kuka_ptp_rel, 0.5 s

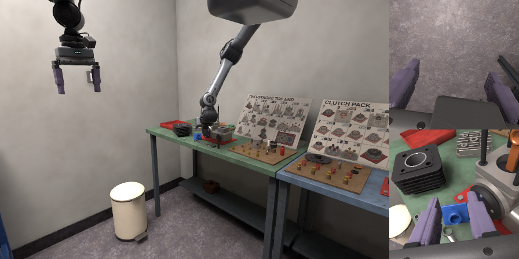R joints 49 12 -130 66 -33 -83 1, 444 -220 99, 76 -46 -46, -52 -85 0, 37. L joints 8 84 -22 117 -80 -12 118, 325 458 361, 0 0 -100, 0 -100 0, 94. Torso joints 699. Base. Camera -405 679 403, 68 -68 -25, -71 -70 -1

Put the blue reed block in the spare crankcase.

R: PTP_REL {A1 -2.59, A2 -4.57, A3 -3.14, A4 -10.93, A5 3.69, A6 6.36, A7 -0.95}
L: PTP_REL {A1 -0.06, A2 0.10, A3 0.01, A4 0.04, A5 0.07, A6 0.06, A7 0.01}
